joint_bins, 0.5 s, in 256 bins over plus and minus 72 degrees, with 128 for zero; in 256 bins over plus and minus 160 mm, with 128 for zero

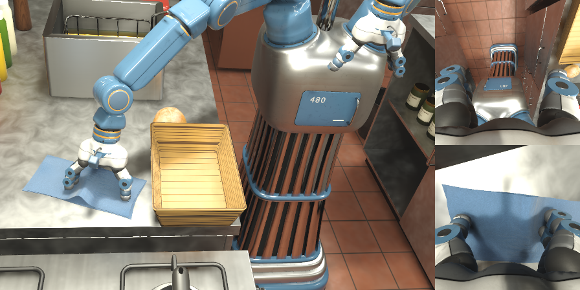R joints 36 66 -32 50 37 37 39, 499 -651 24, 31 -15 -94, -31 -95 5, 105, tips 0 -65 116, 15 62 117, -15 63 117. L joints -49 39 -18 84 -6 69 126, 440 -78 338, 0 0 -100, 0 -100 0, 115, tips 0 72 116, 15 -71 117, -15 -71 117. Torso joints 319. Camera 1312 -578 825, -76 17 -63, 12 98 12

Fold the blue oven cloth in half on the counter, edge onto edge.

126 127 128 131 128 126 128 161 128 140 129 128 118 129 128 118 129 128 128 128 128 128 128 128 255 128 128 128 128 128 128 128 128 128 128
